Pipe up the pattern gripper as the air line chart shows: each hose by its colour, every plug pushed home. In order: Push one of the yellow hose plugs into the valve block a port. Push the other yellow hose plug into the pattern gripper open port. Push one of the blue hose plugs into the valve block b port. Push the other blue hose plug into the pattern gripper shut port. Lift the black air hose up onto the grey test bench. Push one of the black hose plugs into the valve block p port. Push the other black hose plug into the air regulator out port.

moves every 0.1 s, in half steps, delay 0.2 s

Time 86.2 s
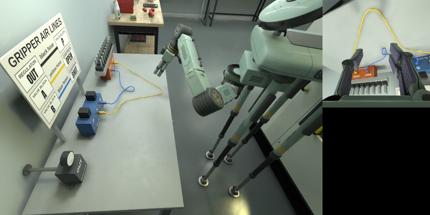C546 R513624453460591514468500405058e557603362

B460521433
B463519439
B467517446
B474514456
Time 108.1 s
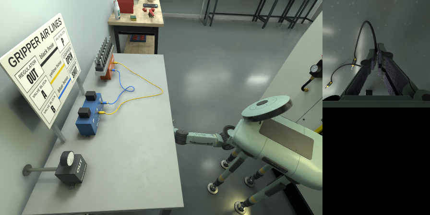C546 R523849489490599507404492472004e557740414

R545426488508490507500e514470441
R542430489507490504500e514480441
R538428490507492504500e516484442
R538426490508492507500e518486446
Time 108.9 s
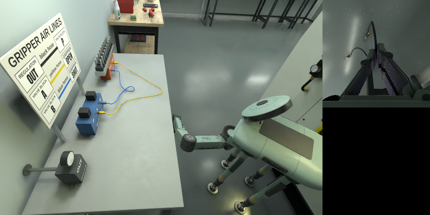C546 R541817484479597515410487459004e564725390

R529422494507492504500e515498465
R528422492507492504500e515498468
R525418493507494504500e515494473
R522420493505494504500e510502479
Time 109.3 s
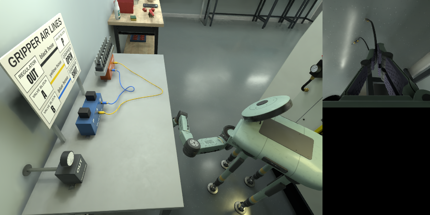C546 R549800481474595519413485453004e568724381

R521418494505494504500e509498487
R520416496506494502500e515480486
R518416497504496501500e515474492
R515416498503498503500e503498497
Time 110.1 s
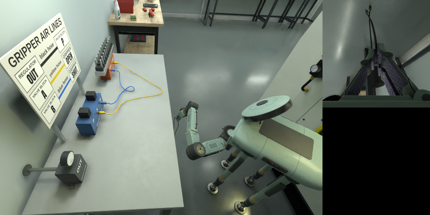C546 R558764478467591524418484446004e572721375

R503444500e488508516
R500456500502500501500e491506513
R502466501
R500476500
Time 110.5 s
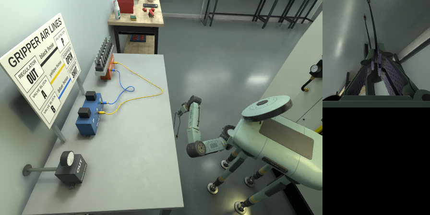C546 R559749478466591524418485444004e572718377

R499488502
R499496502
hold
hold
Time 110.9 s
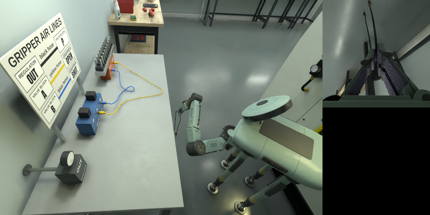C546 R559743478466591525418485444004e572717378

hold
hold
hold
hold
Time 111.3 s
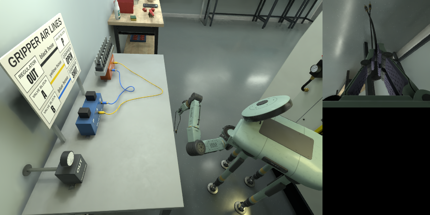C546 R559743478466591525418485444004e572717378

R500494500e500492500
R500486500e500486500
R500480500e500478500
R500476500e500474500
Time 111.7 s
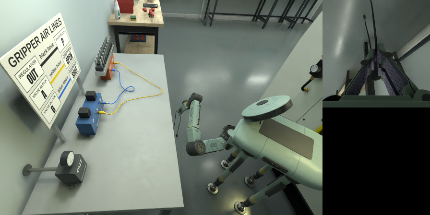C546 R559743478466591525418485444004e572717378

R500468500e500468500
R500462500e502462501
R500456500e502458501
R500452500e500458503
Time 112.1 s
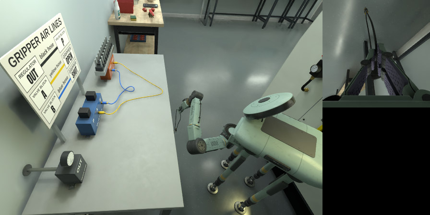C546 R559736478466591525418485444004e572709378

R500450500e500456503
R500454500e502456501
R501462498e500460500
R500458500e500458500
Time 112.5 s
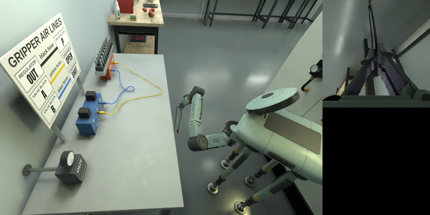C546 R559727478466591525418485444004e572702378

R500458500e499458502
R500458500e499456502
R500456500e500454500
R500454500e502454501
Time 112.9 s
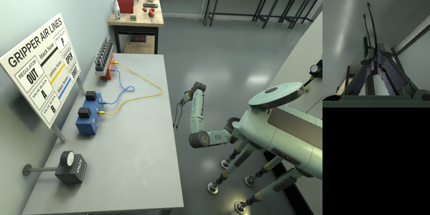C546 R559718478466591525418485444004e572693378

R500456500e500458500
R500458500e499458502
R500460500e500458500
R500458500e500456500
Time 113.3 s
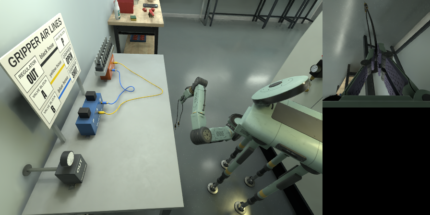C546 R559708478466591525418485444004e572683378

R500456500e500456500
R500456500e500456500
R500456500e500456500
R500458500e500456500
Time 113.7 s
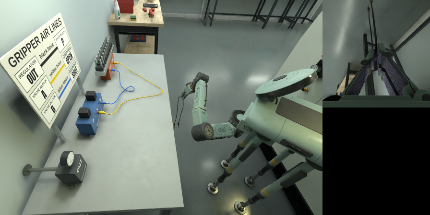C546 R559699478466591525418485444004e572673378

R500456500e500456500
R500454500e502454501
R500456500e500458503
R500460500e499460502
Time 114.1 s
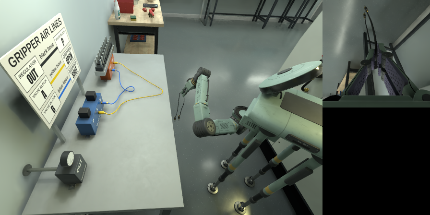C546 R559689478466591525418485444004e572664378

R500460500e500458500
R501456498e500456500
R501454498e500456500
R500454500e500454503
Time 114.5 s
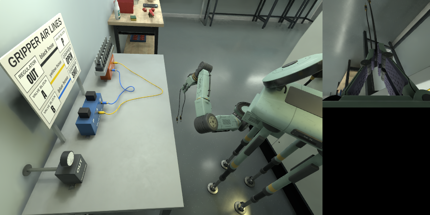C546 R559680478466591525418485444004e572655378

R500456500e500456503
R500458500e500458500
R500460500e500456500
R500456500e500454500
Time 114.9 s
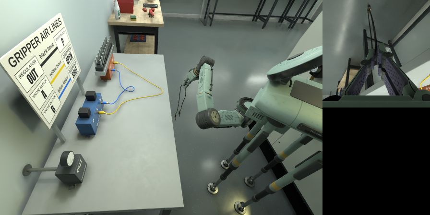C546 R559670478466591525418484444004e572645378

R500454500e499454502
R500456500e499456502
R500456500e502454501
R500456500e502454501
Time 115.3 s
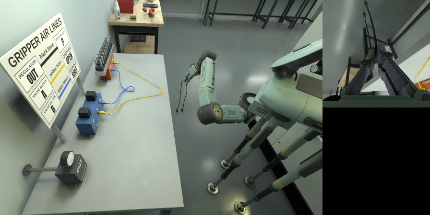C546 R559661478466591525418485444004e572635378

R500458500e499458502
R500460500e499458502
R500464500e500458500
R500472500e498464499
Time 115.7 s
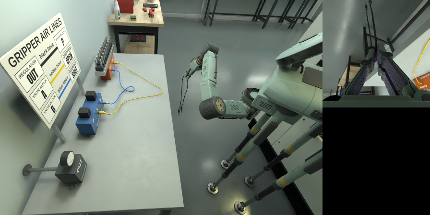C546 R559651478466591525418484444004e572626378

R500478500e500474500
R500484500e502484501
R500490500e502490501
Re499498502
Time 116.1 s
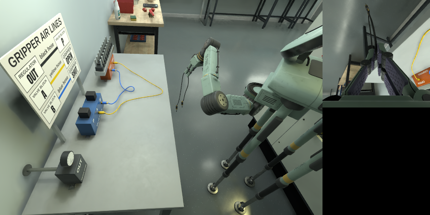C546 R559645478466591525418485444004e572618378

hold
hold
hold
hold
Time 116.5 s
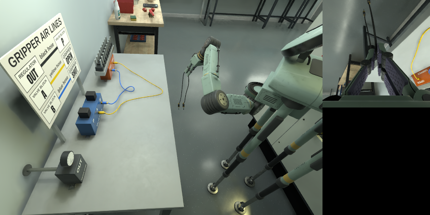C546 R559644478466591525418485444004e572618378

R500494500
R500480500e502478501
R500464500e500460500
R500454500e500452500
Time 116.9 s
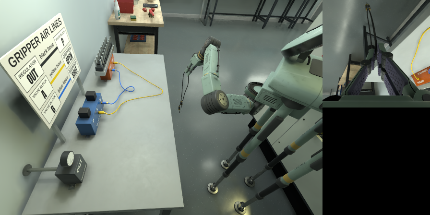C546 R559643478466591525418485444004e572617378

R500448500e500452503
R500446500e500452503
R500450500e500454503
R500456500e500456500
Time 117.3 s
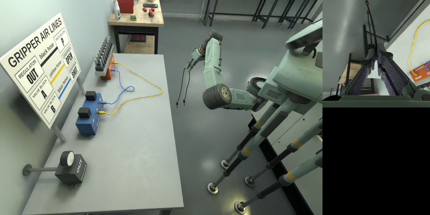C546 R559634478466591525418485444004e572608378

R500468500e500460497
R500484500e500474497
hold
hold
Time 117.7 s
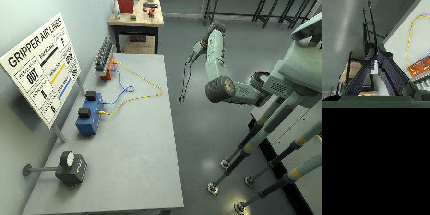C546 R559624478466591525418484444004e572598378

hold
R500496500
hold
hold
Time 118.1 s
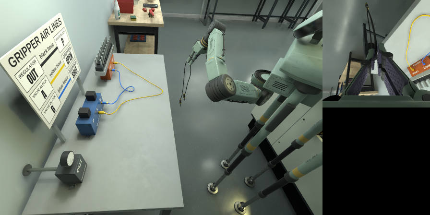C546 R559624478466591525418485444004e572597378

hold
hold
hold
hold
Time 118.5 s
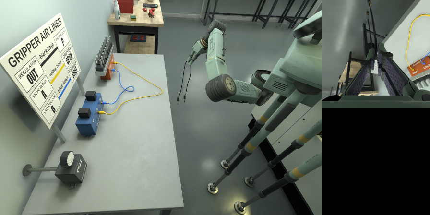C546 R559624478466591525418485444004e572597378

hold
hold
hold
hold
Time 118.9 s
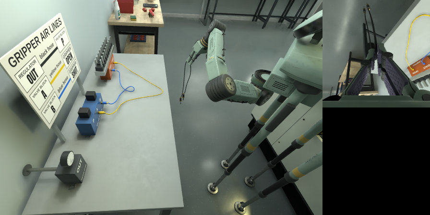C546 R559624478466591525418485444004e572597378

hold
hold
hold
hold
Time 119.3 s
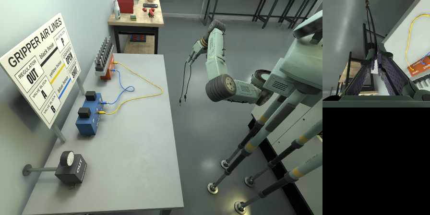C546 R559624478466591525418485444004e572597378

hold
hold
hold
hold
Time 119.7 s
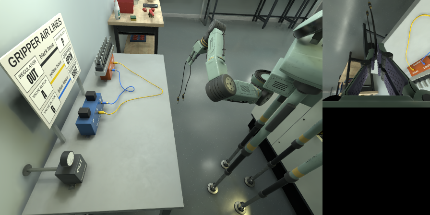C546 R559624478466591525418485444004e572597378

hold
hold
hold
hold
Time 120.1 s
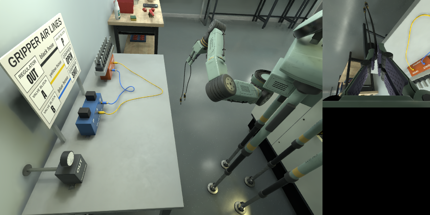C546 R559624478466591525418485444004e572597378

hold
hold
hold
hold
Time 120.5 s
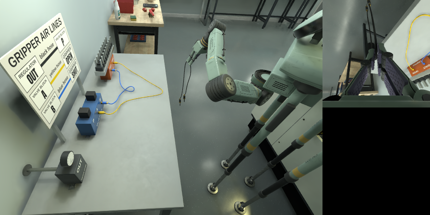C546 R559624478466591525418485444004e572597378

hold
hold
hold
hold
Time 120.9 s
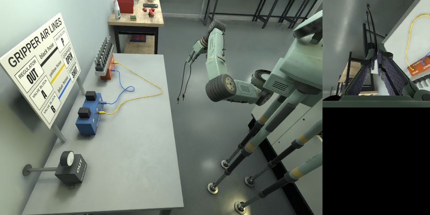C546 R559624478466591525418485444004e572597378

hold
hold
hold
hold
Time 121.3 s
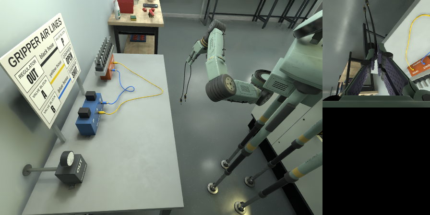C546 R559624478466591525418485444004e572597378

R500488500
R500472500
R499450502
R499432504503498503500
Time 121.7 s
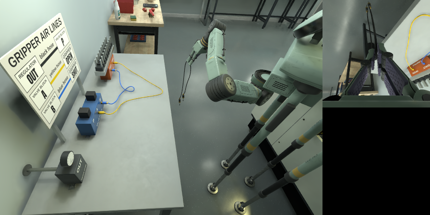C546 R559623478466591525418485444004e572597378

R498416506506498505500e515462513
R498406509509498508500e518458513
R494398513512496511500e518458516
R493398518514496512500e517460517
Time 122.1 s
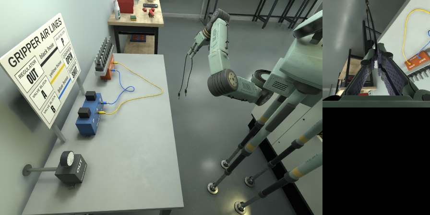C546 R558609479464590527419484443004e574591381

R491402519517496514500e513468519
R490402521520494517500e498486530
R489402522521494518500e495488530
R489400525523494520500e507478522
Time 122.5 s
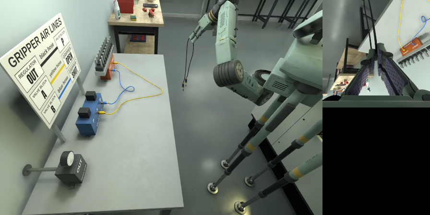C546 R557586483456583534422484439004e577582385

R490398526524494521500e503480527
R490400526525494520500e497490534
R489414522521496516500e502486525
R491426516518496513500e507482519
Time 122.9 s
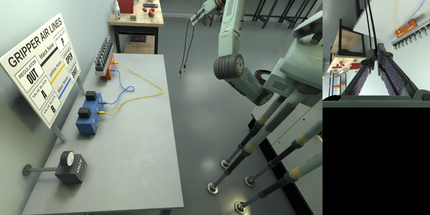C546 R555564487444570545427484433004e577579391

R496444510511498509500e503490521
R499464504505500504500e496498523
R497484503e495500514
R499496502
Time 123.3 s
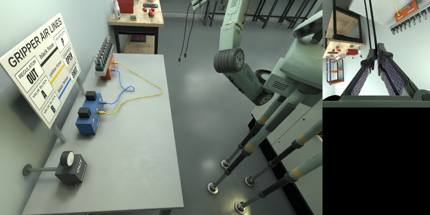C546 R553548491437558551430486430004e578576397

hold
hold
hold
hold
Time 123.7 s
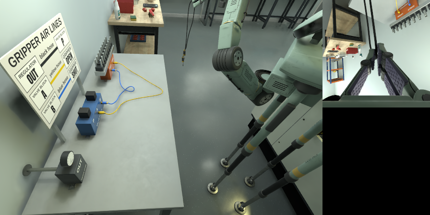C546 R553546491437558551430486430004e578575399

hold
hold
B503499505
B507497514
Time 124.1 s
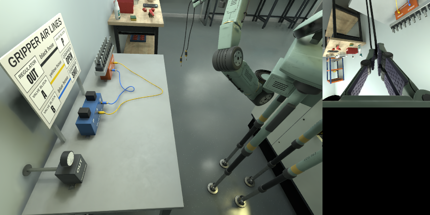C546 R553546491437558551430486430004e578575399

B513495526
B519493537
B525491547
B529489556
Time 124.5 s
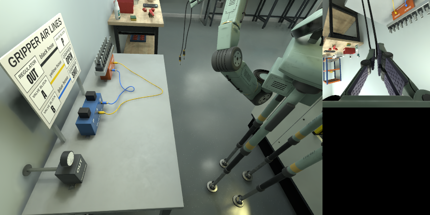C546 R547546488435558549433486427004e575575397

B533488563
B535487568
B538487572
B539487576
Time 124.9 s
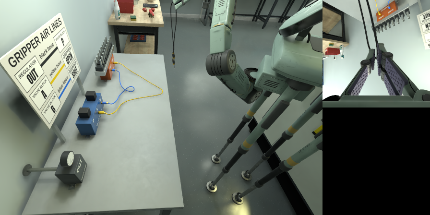C546 R525546475428558537446486417004e567575389

B539487576
B538487574
B537487570
B533488563
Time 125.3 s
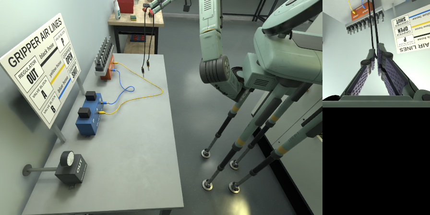C546 R497546450421558520466486407004e559575375

B529489557
B525491549
B521492541
B515494528
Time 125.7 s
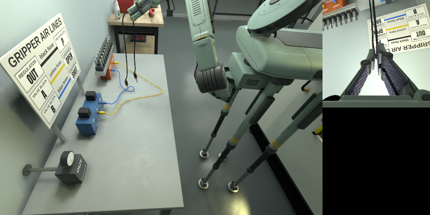C546 R479546423419558505485486402004e553575363

B509497517
hold
hold
hold
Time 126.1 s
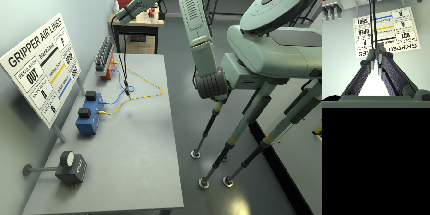C546 R472546410419558497494486401004e552575356

hold
hold
hold
hold
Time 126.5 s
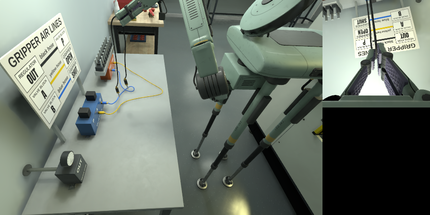C546 R472546409419558497494486401004e552575356

hold
E505495
E524475
E549448
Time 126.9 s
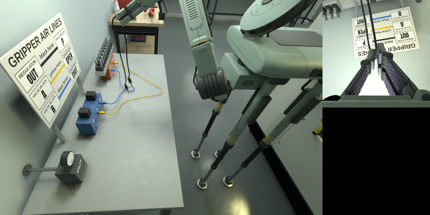C546 R472546409419558497494486401004e552575356

E567429
E565431
E544454
hold
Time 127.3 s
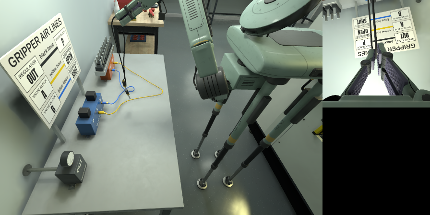C546 R472546409419558497494486401004e552575356

hold
hold
hold
hold
